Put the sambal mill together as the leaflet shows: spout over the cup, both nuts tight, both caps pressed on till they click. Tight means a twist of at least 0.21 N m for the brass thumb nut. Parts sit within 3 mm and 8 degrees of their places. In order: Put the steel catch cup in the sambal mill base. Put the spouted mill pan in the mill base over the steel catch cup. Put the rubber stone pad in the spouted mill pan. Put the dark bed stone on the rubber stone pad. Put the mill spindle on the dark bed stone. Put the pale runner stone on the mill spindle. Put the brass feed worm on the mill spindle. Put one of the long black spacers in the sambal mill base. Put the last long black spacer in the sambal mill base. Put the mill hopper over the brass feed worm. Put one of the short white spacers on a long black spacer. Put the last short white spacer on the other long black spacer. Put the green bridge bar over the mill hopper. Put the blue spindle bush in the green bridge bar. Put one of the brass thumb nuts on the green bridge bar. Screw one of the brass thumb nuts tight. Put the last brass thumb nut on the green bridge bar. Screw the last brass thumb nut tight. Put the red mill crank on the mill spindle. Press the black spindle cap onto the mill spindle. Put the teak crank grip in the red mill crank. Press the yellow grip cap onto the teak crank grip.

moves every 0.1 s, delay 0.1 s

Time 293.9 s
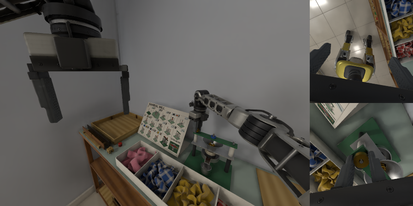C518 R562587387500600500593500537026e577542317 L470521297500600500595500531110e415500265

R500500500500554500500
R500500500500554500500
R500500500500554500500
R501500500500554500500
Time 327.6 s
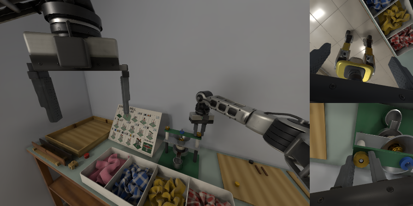C518 R560586375500600500400500500027e591542311 L470521297500600500595500530110e415500265

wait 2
R500500500500508500500
R500501500500518500500
R500501500500533500500
R500501500500546500500
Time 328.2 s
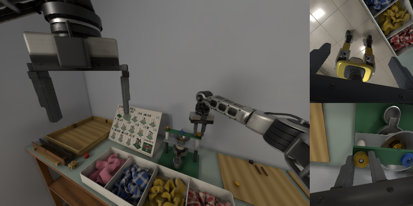C518 R560586375500600500401500513026e591542311 L470521297500600500595500530110e415500265

R500501500500552500500
R499501500500554500500
R499501500500554500500
R499501500500553500500
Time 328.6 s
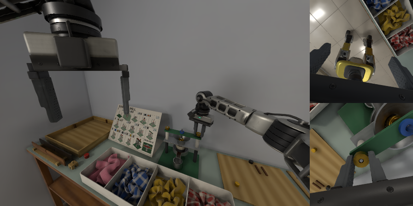C518 R560586375500600500438500578026e591543311 L470521297500600500595500530110e415500266

R499501501500553501500
R499501501500554501500
R499501501500554500500
R499501501500554500500
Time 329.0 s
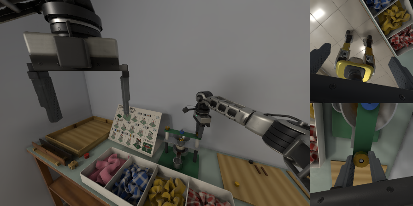C518 R560587375500600500515500599026e591544311 L470521297500600500595500531110e415500266

R499501501500554501500
R499501502500554501500
R499500502500553500500
R499500502500553500500
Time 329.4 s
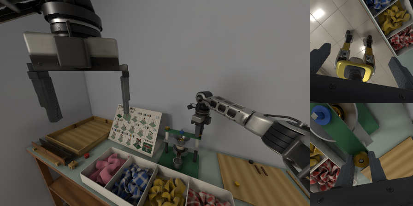C518 R560587375500600500583500556026e590544311 L470521297500600500595500531110e415500266

R500500502500554501500
R500500502501554501500
R500500502501554500500
R500500502501554500500
